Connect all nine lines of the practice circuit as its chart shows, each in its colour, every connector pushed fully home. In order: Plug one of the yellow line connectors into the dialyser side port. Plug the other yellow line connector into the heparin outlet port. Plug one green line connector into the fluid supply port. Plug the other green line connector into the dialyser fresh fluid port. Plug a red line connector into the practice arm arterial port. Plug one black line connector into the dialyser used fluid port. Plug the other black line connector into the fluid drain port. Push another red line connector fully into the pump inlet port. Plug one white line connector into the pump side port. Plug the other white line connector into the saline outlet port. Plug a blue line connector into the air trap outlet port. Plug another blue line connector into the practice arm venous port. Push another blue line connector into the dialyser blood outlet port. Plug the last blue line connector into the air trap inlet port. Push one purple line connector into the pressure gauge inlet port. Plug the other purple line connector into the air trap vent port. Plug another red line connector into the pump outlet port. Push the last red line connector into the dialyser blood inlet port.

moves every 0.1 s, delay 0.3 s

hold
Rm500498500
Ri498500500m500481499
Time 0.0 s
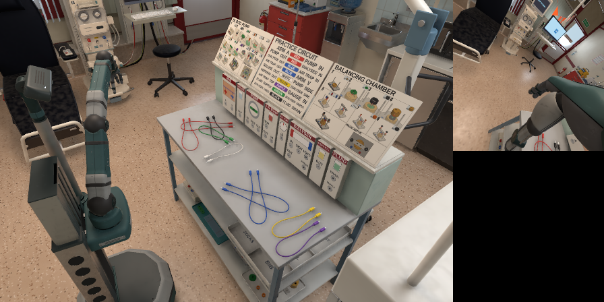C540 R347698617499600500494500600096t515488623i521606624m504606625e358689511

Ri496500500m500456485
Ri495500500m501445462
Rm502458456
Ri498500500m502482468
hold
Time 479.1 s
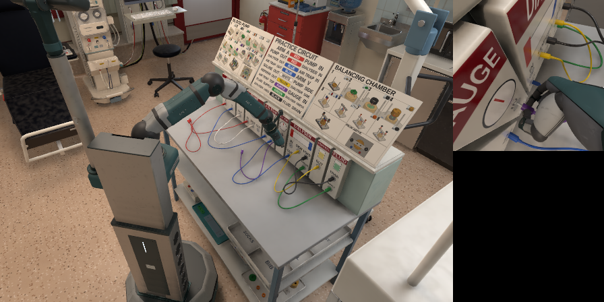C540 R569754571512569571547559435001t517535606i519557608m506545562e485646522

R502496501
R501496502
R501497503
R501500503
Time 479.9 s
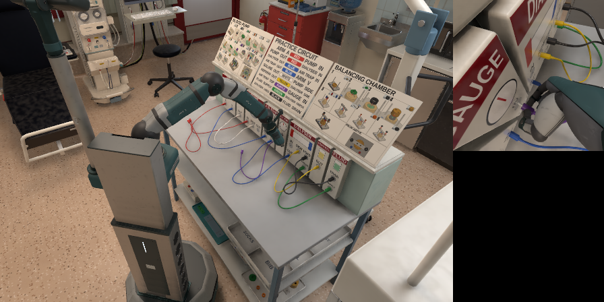C540 R569753571512569571547559435001t518535606i519556608m506545562e485645522

R503499499
R503498500
R503497500
R502498501
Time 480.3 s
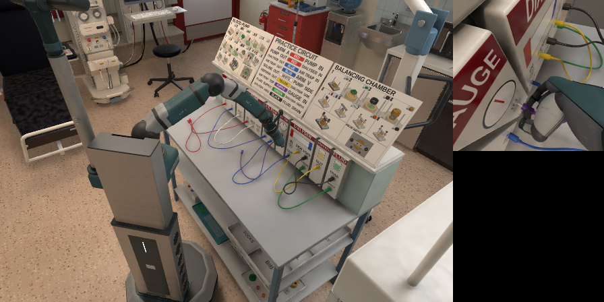C540 R570754571512569571547559435001t517535606i519556608m506545562e485645522

R501500503
hold
hold
hold
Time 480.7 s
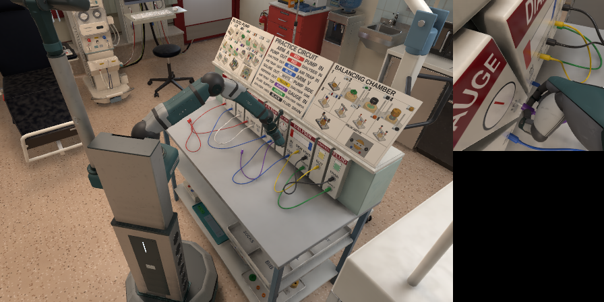C540 R570753571512569571547559435001t518535606i519556608m506545562e485645522

R498499500
R495498498
R493499496t504516491i504484489
R492500494t503512494i503487492m500500499
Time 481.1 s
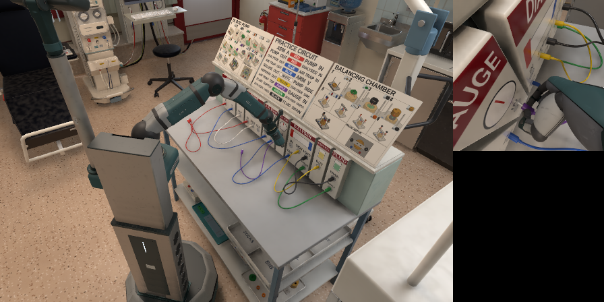C540 R569753571512569571548559435001t518535606i519556608m506545562e485645522

Rt502508496i502491494
R498500499t501507497i502492495
hold
Rm500500501
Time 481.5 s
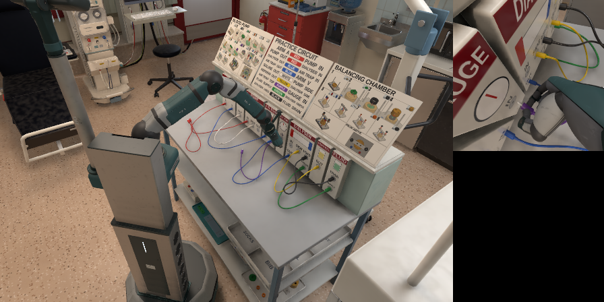C540 R567753569512569571548559435001t519535606i519556608m506545562e484643521

hold
hold
hold
R501500499
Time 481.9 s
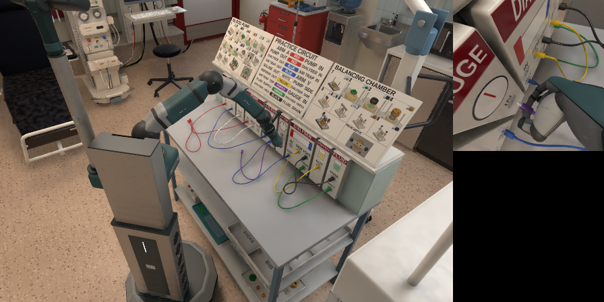C540 R566753569512569571548559435002t519534606i520556608m506545562e484643521

hold
hold
hold
hold
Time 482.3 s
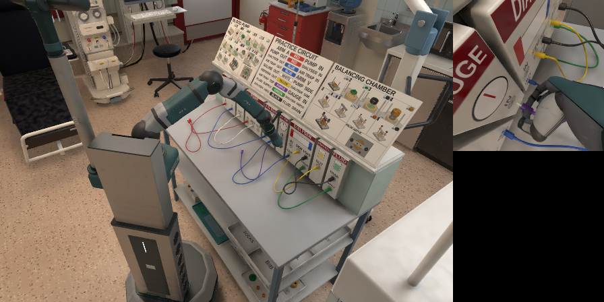C540 R567753569512569571548559435002t519534606i520556608m506545563e484643521

hold
R501500501
R502501503
R502502503
R502502503
R502501503
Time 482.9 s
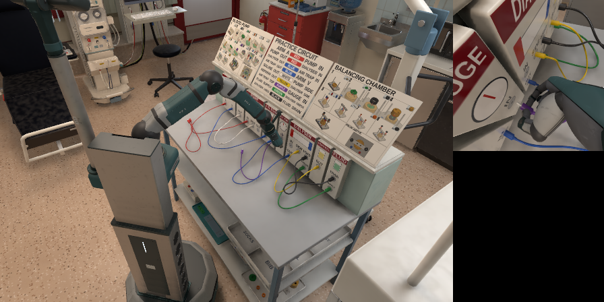C540 R567753569512569571548559435002t519534606i520556608m506545563e484643521

R502500503
R503499502
R503499502
R502500501
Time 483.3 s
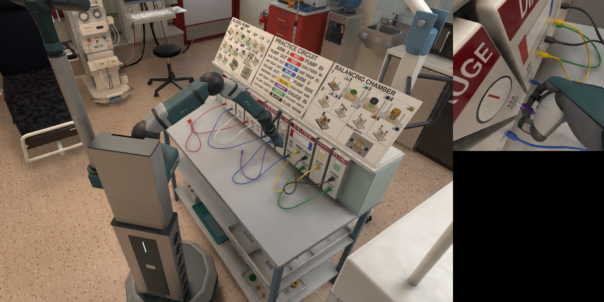C540 R568754571512569571548559435002t519534606i520556608m506545563e485645522

hold
hold
hold
hold
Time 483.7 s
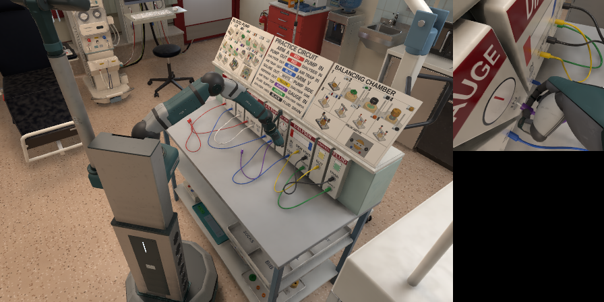C540 R569754571512569571548559435002t519534606i520556608m506545563e485645522

hold
R501499500
R502498500
R503497499t502509496i501491494
R505496498t502511495i501489493
R505496499t502513494i502487492
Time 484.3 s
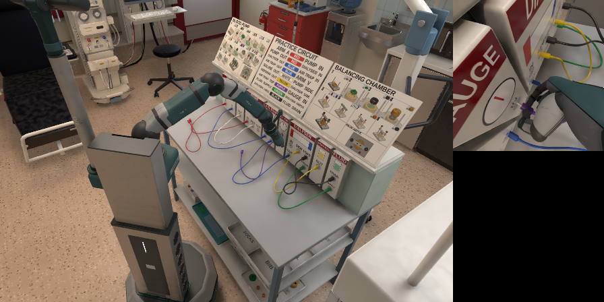C540 R569754571512569571547559435002t519534606i520556608m506545563e485645522

R505497502t503515492i503486490
R506498504t503517491i504484489
R506498506t504518490i504483488
R507498506
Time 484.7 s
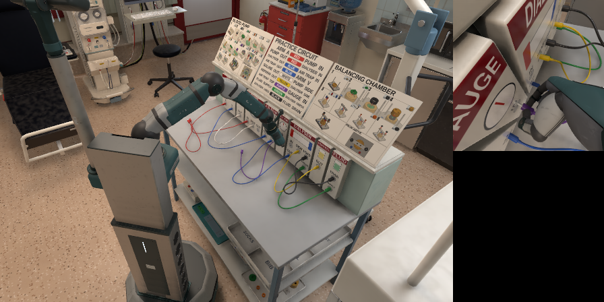C540 R570752570512569571547559435001t518535606i519556608m506545563e485645522

R508498506
R501501501500500500500t503518490
hold
hold
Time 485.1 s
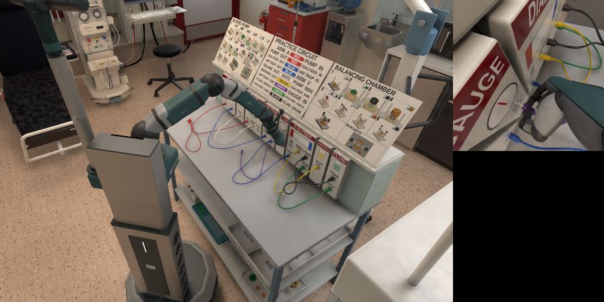C540 R570753571512569571547559435001t517535605i519557608m506545563e485646522

hold
hold
hold
hold
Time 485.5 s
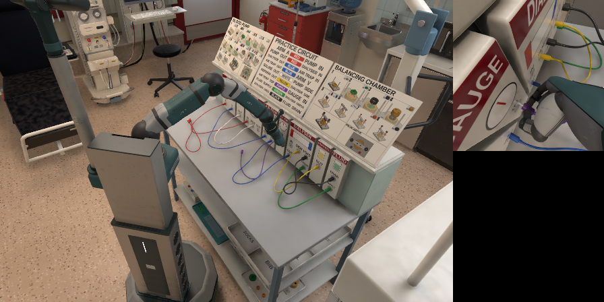C540 R570753571512569571547559435001t517535606i519556608m506545563e485645522

hold
hold
R498500498
R495500496
R492501494t502516490i503484489
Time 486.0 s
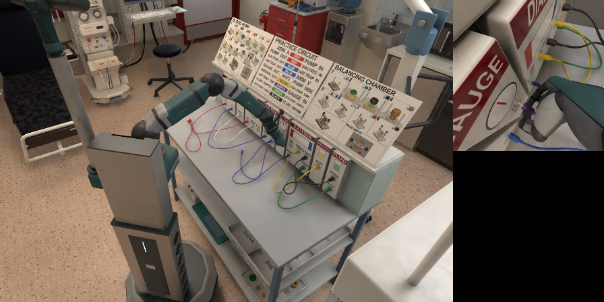C540 R570753571512569571547559435001t517535606i519556608m506545563e485645522

R491500495t502512493i503488492m500500499
R494499497t501508496i502491495
R498500499i502492495
Rt501508496
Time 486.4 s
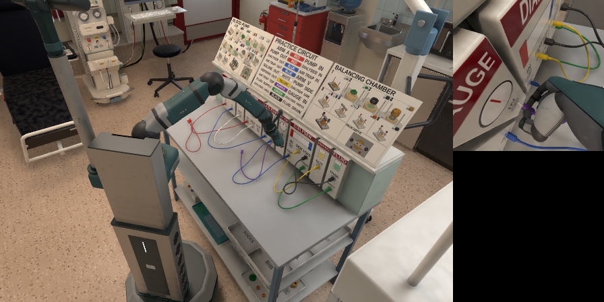C540 R568753569512569571547559434001t517535606i519556608m506545563e484643521

Rm500500501
hold
hold
R501500501
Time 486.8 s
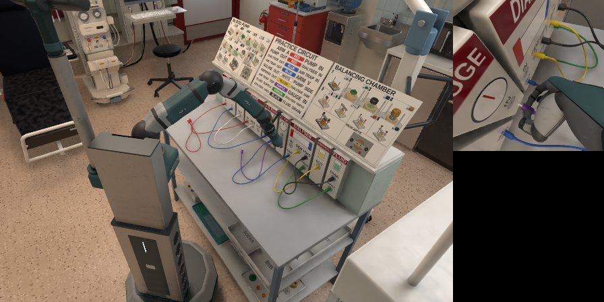C540 R567753568512569571547559434001t517535606i520557608m506545562e484643521

R502501502
R502502504
R502502504
R503501503
R503501503
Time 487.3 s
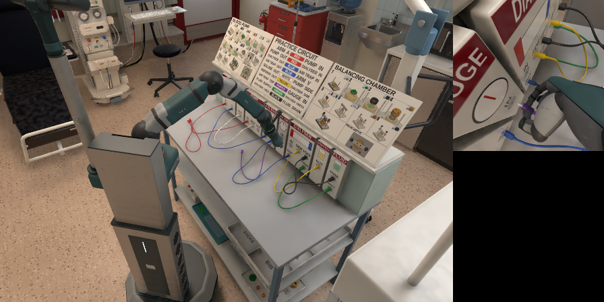C540 R567753569512570571547559434001t517535606i520557608m506545563e484644522

R503501503
R503500503
R504500503
R504500502
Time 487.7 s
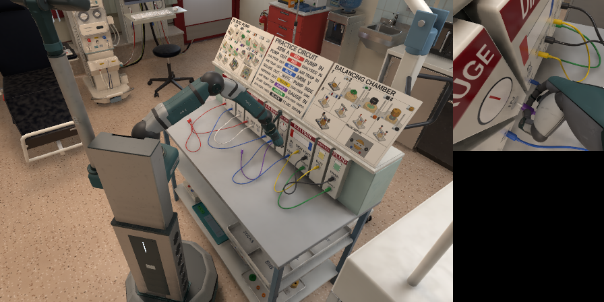C540 R568754571511569571547559435001t517535606i520556608m506545563e485645522

hold
Rt502510495i501490495
Rt503512493i501488493
Rt503514492i501487492
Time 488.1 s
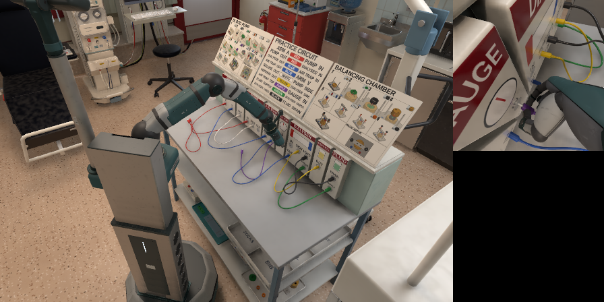C540 R569754571511569571547559435001t517535606i520557608m506545563e485646523

Rt503516491i501485490
Rt504517490i501483489
Rt504518489
hold
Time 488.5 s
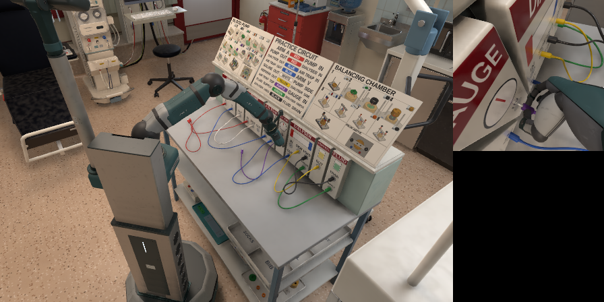C540 R569754571512569571547559435001t517535606i521556608m506545563e485646523

hold
R500498501
R500497500
R499498501
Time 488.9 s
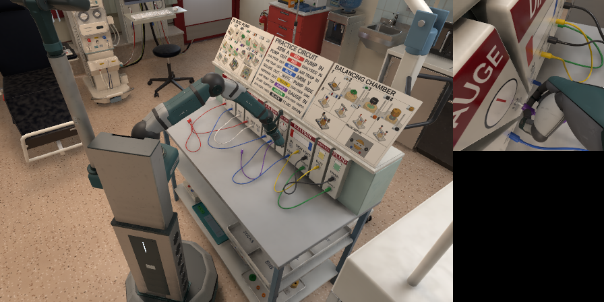C540 R569754571512569571547559435001t517535606i519556608m506545563e485646523

R499499502
R499501502t503517490i504484490
R499502501t502513493i502488493m500500499
R500502499t502508495i502492495
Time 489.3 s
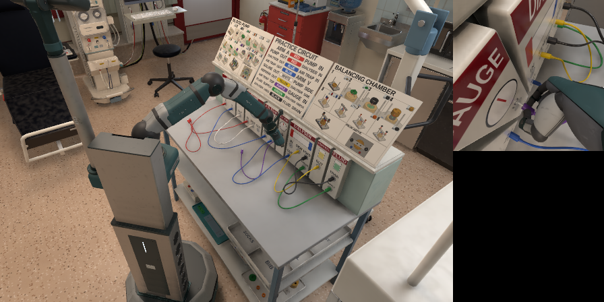C540 R569753572512569571547559435001t517535606i519556608m506545563e485645523

R502502498t501508496
R502501497
R502499497t502508496m500500501
R502497498
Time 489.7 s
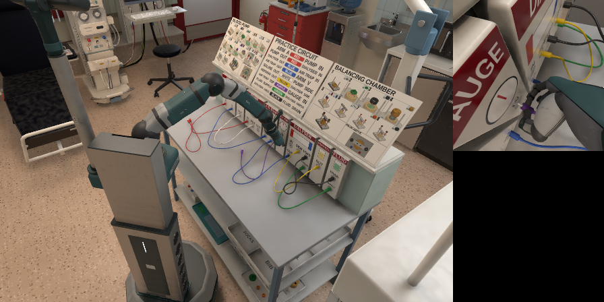C540 R569754572511569571547559435001t518535606i522557608m506545562e485646523

R501497499
R500499501t502509495i501491495
R500501502t502508496
R500501502i501492495
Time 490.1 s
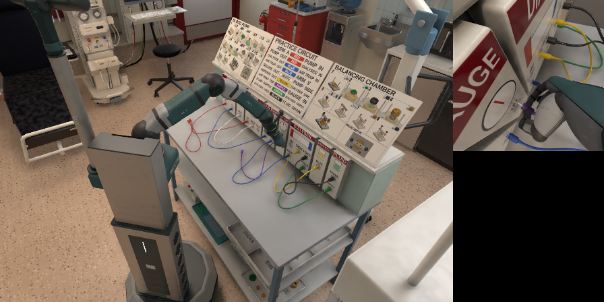C540 R570754571512569571547559435001t518535606i520557608m506545563e485646522

Rt502509496i501491495
Rt502511494i501489493
Rt502513493i502487492
Rt502515492i502486491
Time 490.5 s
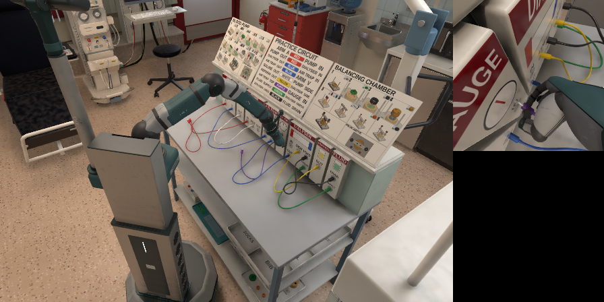C540 R570754571512569571547559435001t518535606i520557608m506545563e485646522

Rt502516490i503484490
Rt503518489i504483489
R501499501i503483488
R502498501
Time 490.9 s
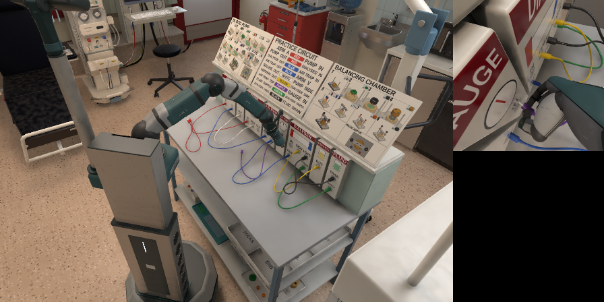C540 R570754571512569571547559435001t518535605i519557608m506545563e485646522

R504497500
R505495499
R505496501
R506497504
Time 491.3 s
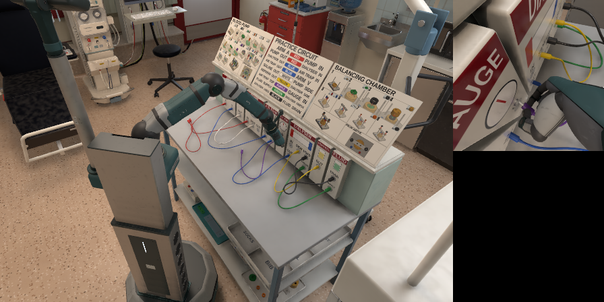C540 R570753571512569571547559435001t518535605i519557608m506545563e485646522

R506498506
R507498506
R508498507
R509498507t503517490i504482488
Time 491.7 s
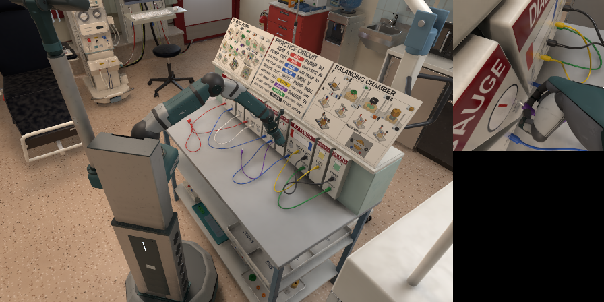C540 R571752571512569571547559434000t517536605i519557608m506545563e485646522

R501501500500500500500
hold
hold
hold
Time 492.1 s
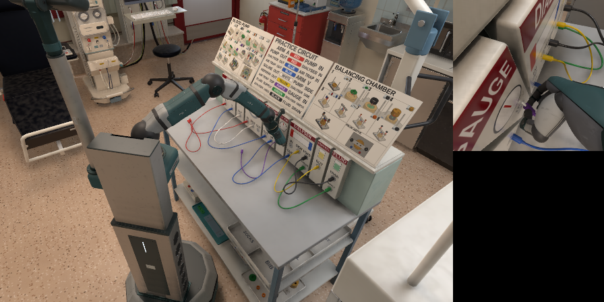C540 R572752572512569571547559435000t515536605i519557608m506545563e486646522

hold
hold
hold
R499500500
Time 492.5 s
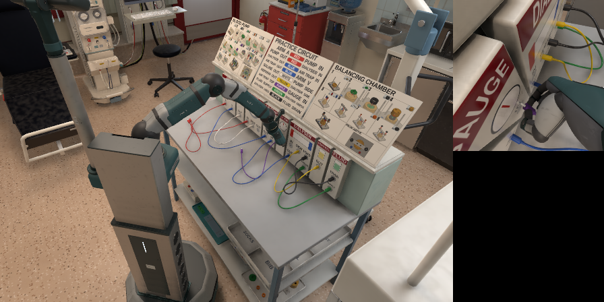C540 R571753571512569571547559434000t515536605i518557608m506545563e486646522

R498501500
R497504501t505515492i504483489
R497508502t504511495i503487492m500500499
R497511502500499500500t503507497i502491495
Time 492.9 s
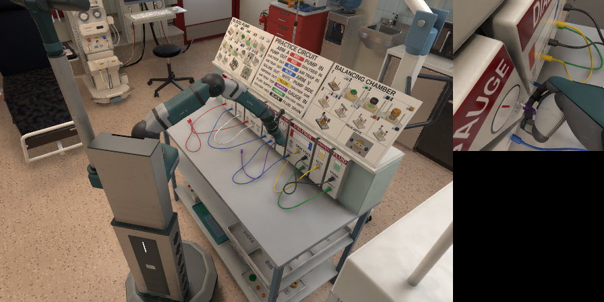C540 R571753571512569571547559434000t515536605i518557608m506545563e485646522

R497511502
R498507502
hold
hold
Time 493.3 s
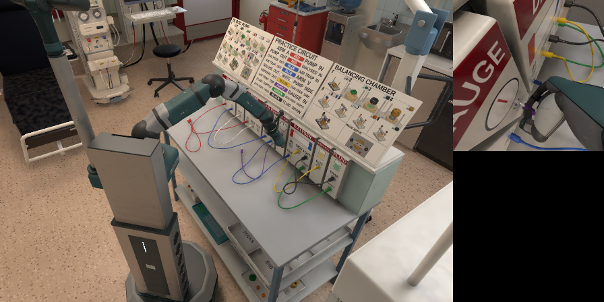C540 R570756572511569571547559435001t517535605i518557608m506545562e486648523

hold
R501499501
hold
R502499501
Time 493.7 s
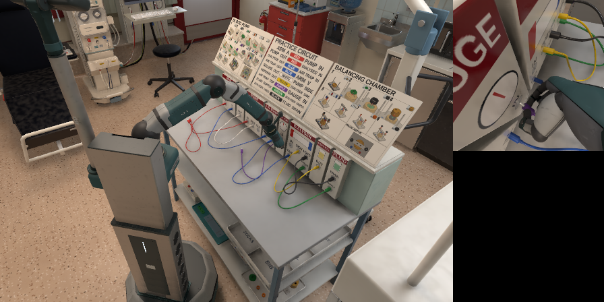C540 R569757573511569571547559435001t517535605i519557608m506545562e486648523

R503498501
Ri501490494m500500501
Rt502510495i502489493
Rt503513494i503487492
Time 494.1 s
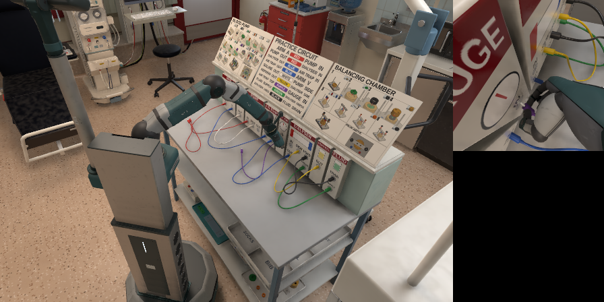C540 R570757573511569571547559435001t517535605i519557608m506545562e486649524

Rt503514492i503485490
R501500501t504516491i502484489
Rt504518490i504482488
hold
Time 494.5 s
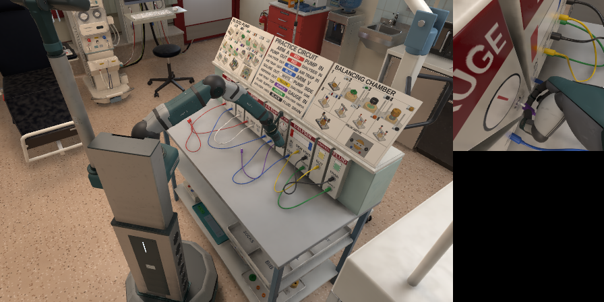C540 R570757573511569571547559435001t516535605i518557608m506545563e486649523

R501500501
R501499501
R501498501
R502497501
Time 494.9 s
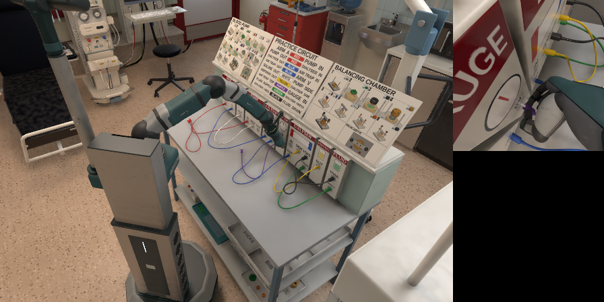C540 R570757573511569571547559435001t515536605i519557608m506545563e486649523

R502496501
R502496500
R502496500
hold
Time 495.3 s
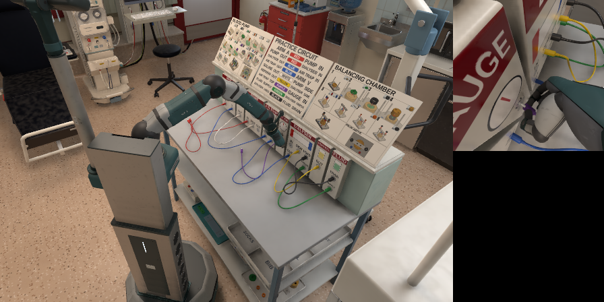C540 R570756573511569571547559435000t515536605i519557608m506545563e486648523

hold
R502496501
R502495501
R502493501
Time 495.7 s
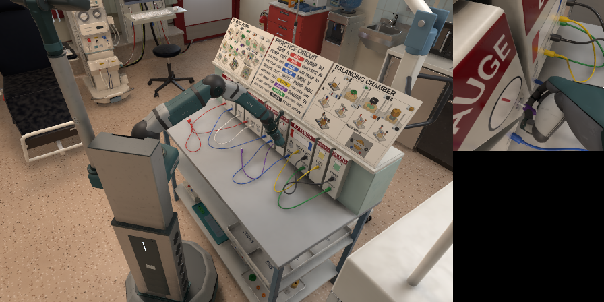C540 R570756573511569571547559435000t515536605i519557608m506545563e486648523

R503493500
R503493500
R503492501
R503492501
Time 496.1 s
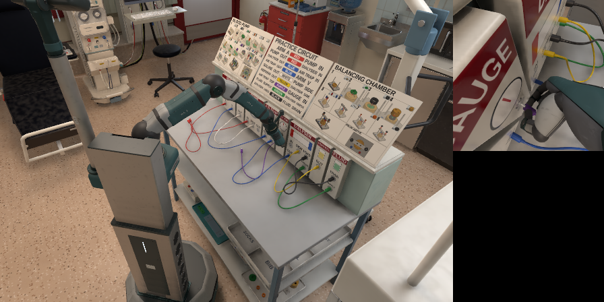C540 R570755573511570571547560435000t515536605i518557609m506545563e486648523

R503493501
R503494501
hold
hold
